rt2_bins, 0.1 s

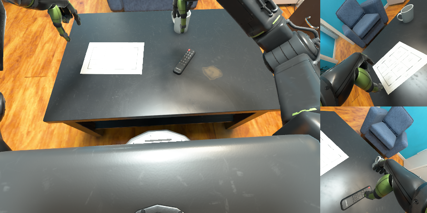R 577 -104 191, 0 0 -100, 99 13 0, 75, tips 15 2 124, 21 92 126, 4 92 125, -12 92 122, -27 91 109. L 544 285 199, 0 0 -100, -97 25 0, 47, tips 15 -4 124, 15 -89 125, 6 -43 75, -10 -40 66, -21 -39 60. Camera 80 -2 526, 40 -2 -92, -6 -100 0

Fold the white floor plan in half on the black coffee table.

0 127 127 124 128 128 136 61 128 128 128 128 128 128 128 128 128 128 128 128 128 128 128 130 125 124 128 128 114 127 128 127 128 128 126 128 128 128 128 129 128 128 128 129 128
